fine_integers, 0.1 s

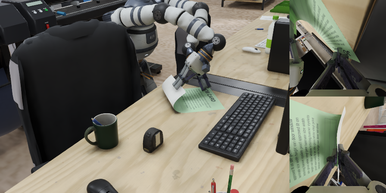R 446 -345 69, -47 -51 -72, -49 -53 69, 1. L 506 -209 26, 67 -59 -45, 13 69 -71, 0. Camera 982 -1301 594, -53 71 -46, 81 58 -4
44570,-34463,6879,22409,-8721,-3471,143,50614,-20933,2614,-2215,21810,-9899,0

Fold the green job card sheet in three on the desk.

44678,-34483,6977,22413,-8720,-3481,13,50590,-20935,1860,-2206,21940,-9796,0
